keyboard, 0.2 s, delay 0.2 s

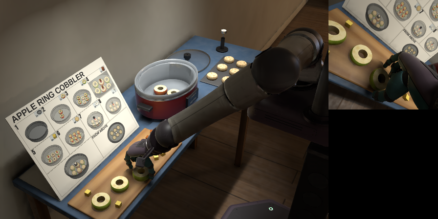R -89 857 837, 4 100 6, -82 0 57, 46, tips 15 5 124, 15 88 125, 6 44 74, -10 40 66, -22 40 59. Base. Camera 890, -1 59 81, 100 2 0

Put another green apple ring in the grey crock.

-
